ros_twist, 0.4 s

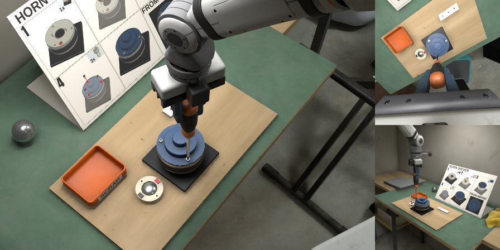R 457 259 250, 0 0 -100, -1 -100 0, 29. Camera 0 494 1014, 48 -24 -84, -45 -89 1

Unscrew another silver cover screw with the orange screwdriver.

twist: {linear: {x: 0.000, y: 0.002, z: 0.020}, angular: {x: 0.00, y: 0.00, z: -0.43}}
gripper: {position: 0.000}
